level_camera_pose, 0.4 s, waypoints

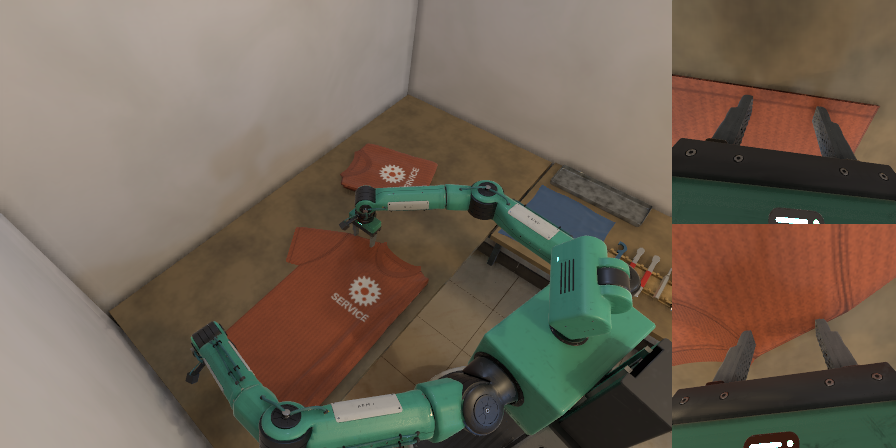R 64 1209 896, 0 100 0, -73 0 68, 66. L -358 1212 428, 0 100 0, -73 0 68, 66. Base. Camera 1242, -3 78 62, 100 3 0
R516802474500600500427500568066 L410803357500600500427500568066 B500500500

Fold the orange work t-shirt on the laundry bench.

R516806474499600500427499568066 L411807357500600500427500568066
